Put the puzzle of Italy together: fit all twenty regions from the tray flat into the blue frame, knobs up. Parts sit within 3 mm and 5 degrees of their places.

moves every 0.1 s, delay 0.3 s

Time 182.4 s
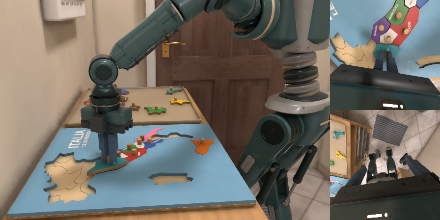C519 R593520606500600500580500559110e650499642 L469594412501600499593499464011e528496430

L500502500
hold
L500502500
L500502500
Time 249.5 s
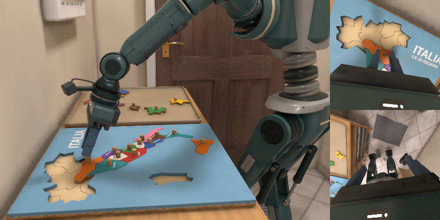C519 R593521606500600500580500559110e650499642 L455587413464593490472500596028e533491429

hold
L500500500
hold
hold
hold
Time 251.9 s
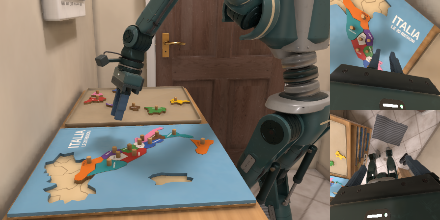C519 R593520606500600500580500559110e650499642 L470578449473595487456501590028e530467442

L520503545503491496500
L519503545503490496500
L519504546503490496500
L519504545503491496500
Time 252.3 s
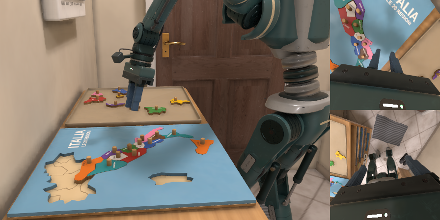C519 R593521606500600500580500559110e650499642 L479578468480597487444500583028e526468444

L519503545503491496500
L519502544504491497500
L520502545504490497500
L519503545504490497500
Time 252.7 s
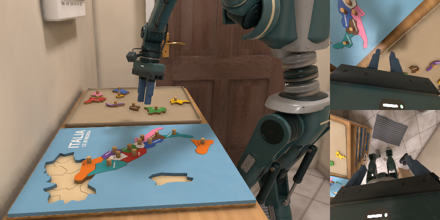C519 R593521606500600500580500559110e650499642 L487580487488599489433500575028e518475445

L519504546504491497500
L519504545504491497500
L519504545503491497500
L518504545504490497500
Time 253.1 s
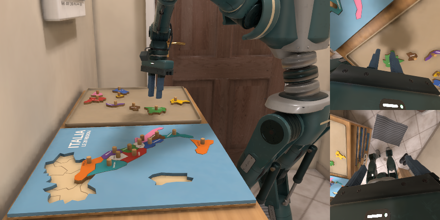C519 R593521606500600500580500559110e650499642 L495581506493599493423499564028e508488448

L519505547504490498500
L519505547504491498500
L518506544503494499500
L514506537502497500500e493543534
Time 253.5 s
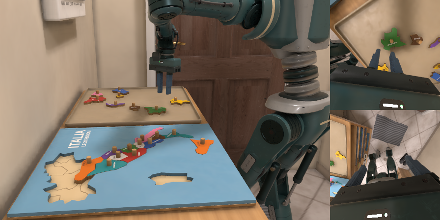C519 R593520606500600500580500559110e650499642 L503582525498600497415500553028e499510456

L511507528
L509507520
L505508510
L502507503500500500500
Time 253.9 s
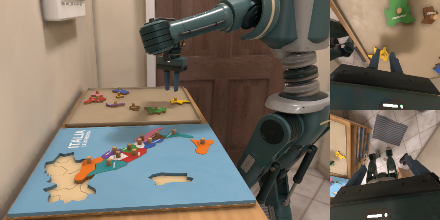C519 R593521606500600500580500559110e650499642 L510585542499600501411499546028e496530470

L500505500
L500503500
L500502499
L500501499
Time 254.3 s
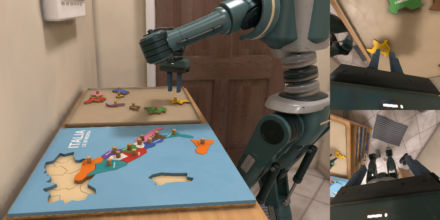C519 R593520606500600500580500559110e650499642 L511587546499600501411499546028e496534473

hold
hold
hold
hold
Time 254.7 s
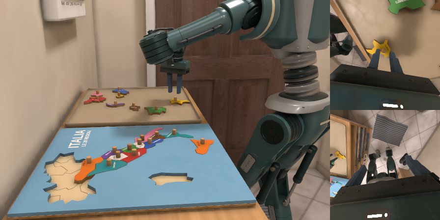C519 R593521606500600500580500559110e650499642 L511588546499600501411499546028e496534472

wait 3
L500501500
hold
L500503501
L501504501
L501504500
L501504500
L501504500
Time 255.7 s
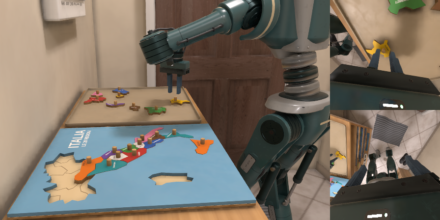C519 R593521606500600500580500559110e650499642 L511589546499600501411499546028e496534473

L501505501500500499500
L501505500
L501505500
L500504500
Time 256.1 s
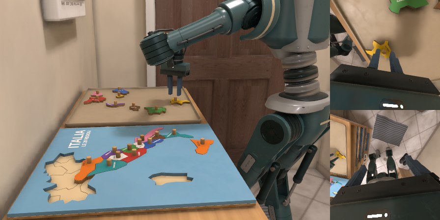C519 R593521606500600500580500559110e650499642 L512591546500600500411499546028e496535473

L500505500
L501505500
L501505500
L500505501
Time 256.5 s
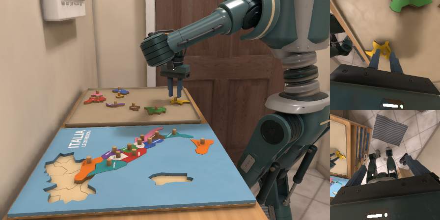C519 R593521606500600500580500559110e650499642 L512593546500600500411500546028e497536472

L500504500
L500503500
L500503500
hold
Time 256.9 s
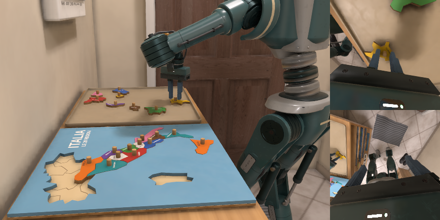C519 R593521606500600500580500559110e650499642 L512595546500600500411500546028e497537473

L500501500
hold
hold
L500500500499500500473
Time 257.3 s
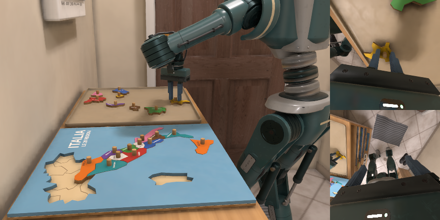C519 R593521606500600500580500559110e650499642 L512596546500600500411500546028e497537473

hold
L500500500500500500500
hold
hold
hold
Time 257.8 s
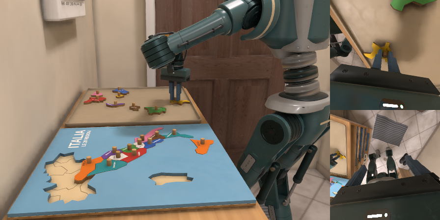C519 R593521606500600500580500559110e650499642 L512596546500600500411500546012e497537473

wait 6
L500492500
L499483498
L496473492
L493470484
L487474473
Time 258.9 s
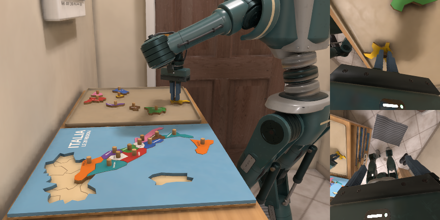C519 R593521606500600500580500559110e650499642 L512594546500600500411500546011e497536473

L483480466500498500500
L484488468500492500500
L487493474500486500500
L489496477500483500500
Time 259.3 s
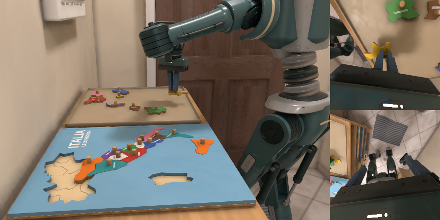C519 R593521606500600500580500559110e650499642 L508583538500600500411500546011e497520461

L489496477500482500500
L489496478500482499500
L489496478500482499500
L489497477500482500500
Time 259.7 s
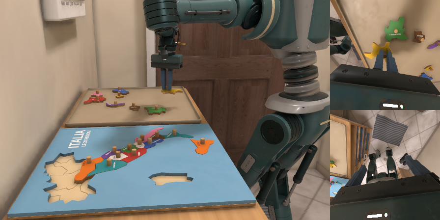C519 R593521606500600499580500559110e650499642 L503580526500600500404500527011e501503453

L489498476500482500500
L489498477500483500500
L488498477500483500500
L489498478499482500500
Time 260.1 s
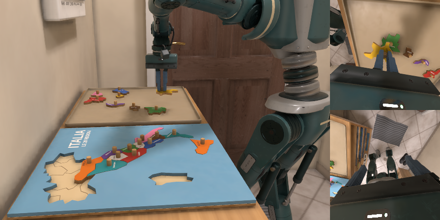C519 R593521606500600500580500559110e650499642 L498578517500600501400500501011e507490449

L490498478499482500500
L490498478500482500500
L489499477500482500500
L488499477500483500500
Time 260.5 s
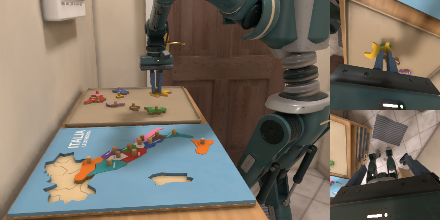C519 R593521606500600500580500559110e650499642 L493577507500600500403500475011e513482446

L488499478500483500500
L488498478500482500500
L489499478500482500500
L489499478500482500500e509496495
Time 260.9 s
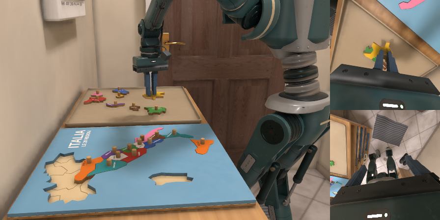C519 R593521606500600500580500559110e650499642 L490577499500600500411501454011e517477445

L489499477499482500500
L489500477500482500500
L489501478500483500500
L489500478500483500500
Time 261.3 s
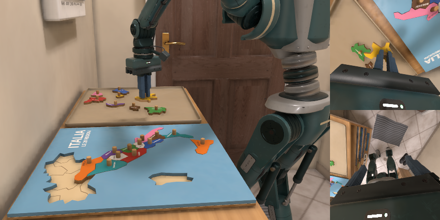C519 R593521606500600500580500559110e650499642 L484576488500600501429501430011e522474443

L489500477499482500500
L489500477500482500500
L489500477500482500500
L488499479500483500500
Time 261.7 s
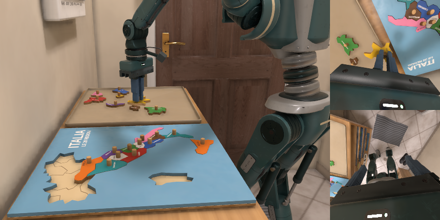C519 R593521606500600500580500559110e650499642 L480577479500600501449501414011e524473442

L488500478499483500500
L488501478499483500500
L488501478500482500500
L489500478500482501500
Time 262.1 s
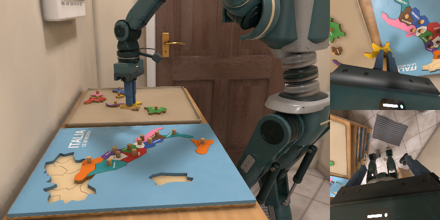C519 R593520606500600500580500559110e650499642 L475576469500600501473501404011e524472442

L490500477500482501500
L489501476500482500500
L488501477500483500500
L488501477500483500500
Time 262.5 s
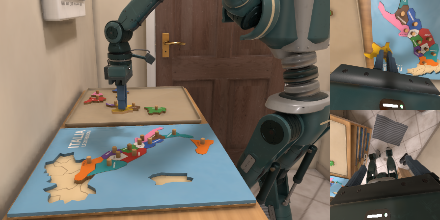C519 R593521606500600500580500559110e650499642 L470577460500600501499501400011e524473441

L489501477500482500500
L490501477499482500500e497508498
L489500477499482500500e496508498
L488501477500482500500
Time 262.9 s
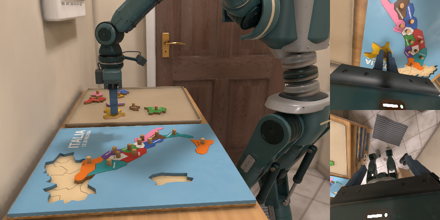C519 R593521606500600500580500559110e650499642 L465577450500600501525501403011e523475441

L489502478500483500500
L489503478500483500500
L489502478500482500500
L489503478500482500500
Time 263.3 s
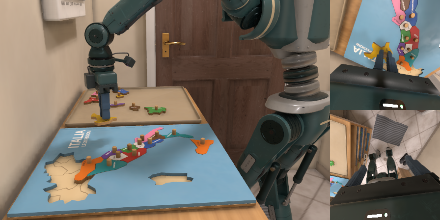C519 R593520606500600500580500559110e650499642 L460578440500600501550501413011e521479440

L488503477499483500500
L485504472499487500500
L483506467500492500500
L483510465500496500500
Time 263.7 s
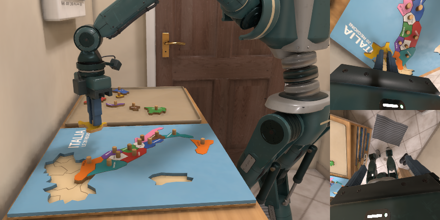C519 R593521606500600500580500559110e650499642 L456579431500600501570501429011e517483441

L485514468
L489516478
L494516489
L498512496
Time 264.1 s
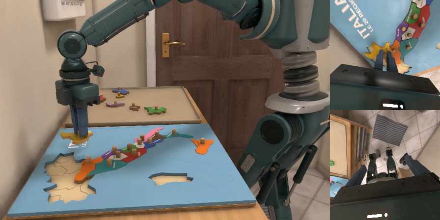C519 R593520606500600500580500559110e650499642 L449582417500600501578500437011e510496443

L500508499
L500506500
L500505500
L500504500
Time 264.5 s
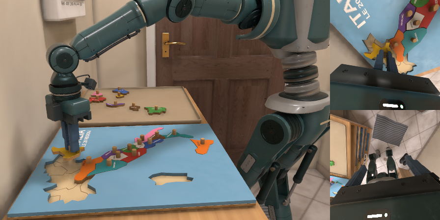C519 R593521606500600500580500559110e650499642 L447588413500600500578500437011e507503446

L500503500
L500502500
hold
hold
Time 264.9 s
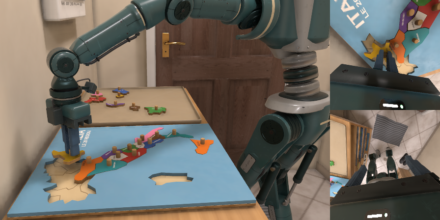C519 R593521606500600500580500559110e650499642 L447590413500600500578500437011e507504446

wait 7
L500501500
L500502500
L500503501
L500503500
L501504500
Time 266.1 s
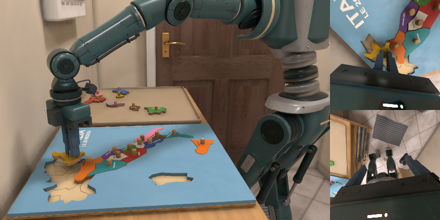C519 R593521606500600500580500559110e650499642 L447591413500600500578500437011e506504447

L500503500
L500503501
L500502500
L501502500
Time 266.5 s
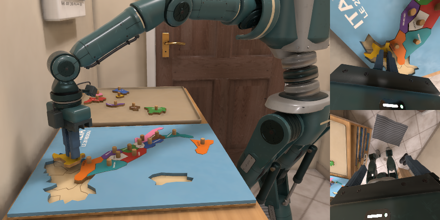C519 R593521606500600500580500559110e650499642 L447592413500600500578500437011e506505447

hold
hold
L500500500
hold
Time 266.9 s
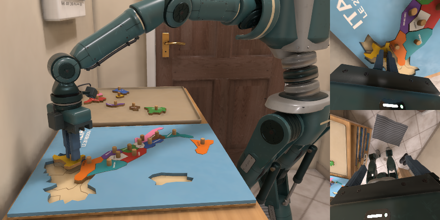C519 R593521606500600500580500559110e650499642 L447593413500600500578500437011e506505447

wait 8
L500501500
hold
L500501500
L500501500
L499502500
L499502500
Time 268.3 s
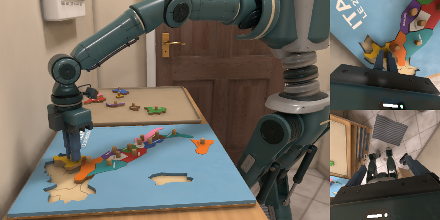C519 R593521606500600500580500559110e650499642 L447593413500600500578500437011e506506447

hold
L500501500
L500502500
L500502500
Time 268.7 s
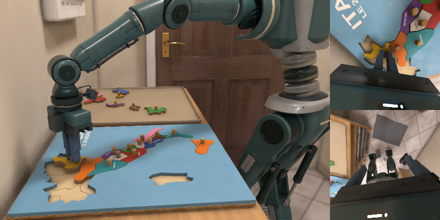C519 R593521606500600500580500559110e650499642 L447594413500600500578500437011e505507448

L500502499
L500502500
hold
L500502500
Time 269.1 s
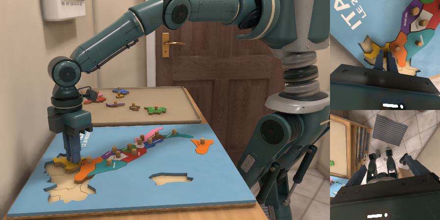C519 R593521606500600500580500559110e650499642 L447595413500600500578500437011e505507448

hold
hold
hold
hold
